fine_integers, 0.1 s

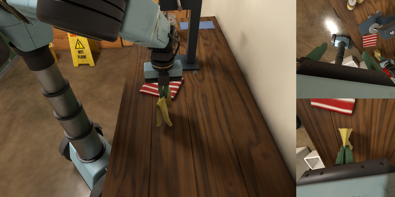R 238 -460 1030, 0 0 -100, 76 -65 0, 4. L 421 -1 1375, 0 0 -100, 0 -100 0, 110. Camera -87 -791 1484, 43 55 -71, 74 -67 -7
23795,-46031,102983,28538,13052,-23,352,42146,-82,137462,31414,-1,3,11000

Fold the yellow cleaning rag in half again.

23795,-46022,102982,28552,13063,-35,563,42147,-80,137463,31413,-1,3,11000
